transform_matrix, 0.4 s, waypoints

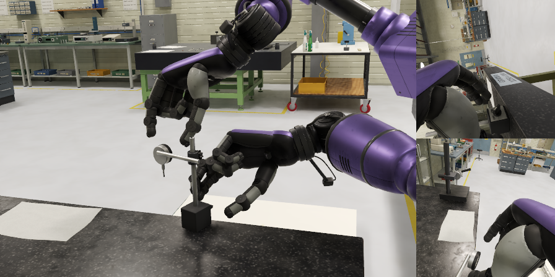R 814 -491 223, 42 16 -89, 47 -88 7, 52, tips 26 28 217, 26 136 220, 11 76 130, -17 70 116, -37 69 104. L 737 -400 57, 86 18 -49, -27 95 -13, 92, tips 26 -23 218, 42 -141 219, 11 -141 219, -17 -70 116, -37 -69 104. Camera 1191 498 518, -42 -86 -29, -89 45 -4
right matrix: 0.772 0.475 0.423 0.814 0.454 -0.877 0.156 -0.491 0.445 0.072 -0.893 0.223; gripper: 0.052; thumb: 0.026 0.028 0.217; index: 0.026 0.136 0.220; middle: 0.011 0.076 0.130; ring: -0.017 0.070 0.116; little: -0.037 0.069 0.104
left matrix: -0.441 -0.270 0.856 0.737 -0.239 0.955 0.178 -0.400 -0.865 -0.126 -0.486 0.057; gripper: 0.092; thumb: 0.026 -0.023 0.218; index: 0.042 -0.141 0.219; middle: 0.011 -0.141 0.219; ring: -0.017 -0.070 0.116; little: -0.037 -0.069 0.104

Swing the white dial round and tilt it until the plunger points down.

right matrix: 0.776 0.475 0.415 0.808 0.454 -0.878 0.155 -0.507 0.437 0.068 -0.897 0.282; gripper: 0.071; thumb: 0.026 0.014 0.217; index: 0.026 0.150 0.220; ring: -0.018 0.071 0.115
left matrix: -0.440 -0.282 0.853 0.694 -0.235 0.953 0.193 -0.388 -0.867 -0.115 -0.486 0.102; gripper: 0.111; thumb: 0.026 -0.013 0.218; index: 0.042 -0.151 0.219; middle: 0.011 -0.151 0.219
